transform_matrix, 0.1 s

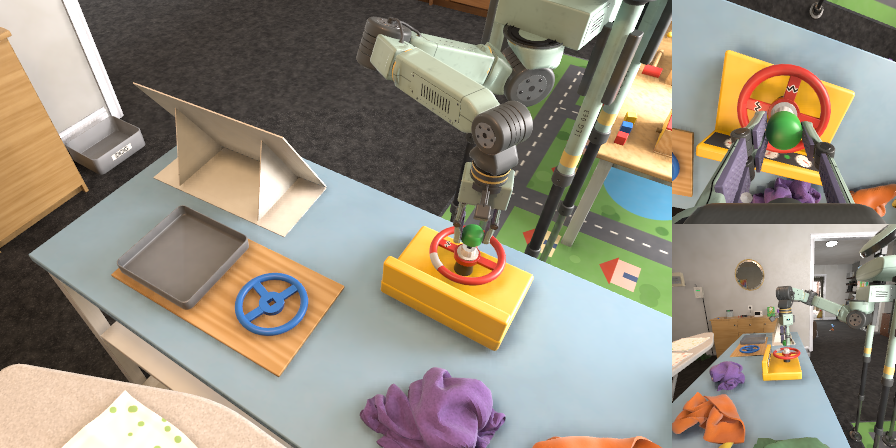R 632 150 161, 0 0 -100, -44 90 0, 40. Base. Camera 1264 410 890, -48 -48 -74, -69 73 -2
matrix: -0.896 -0.444 -0.002 0.632 -0.444 0.896 -0.001 0.150 0.003 0.000 -1.000 0.161; gripper: 0.040
base: 0.000 0.000 0.000

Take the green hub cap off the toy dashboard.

matrix: -0.951 -0.311 -0.003 0.618 -0.311 0.951 -0.001 0.174 0.003 0.000 -1.000 0.160; gripper: 0.030
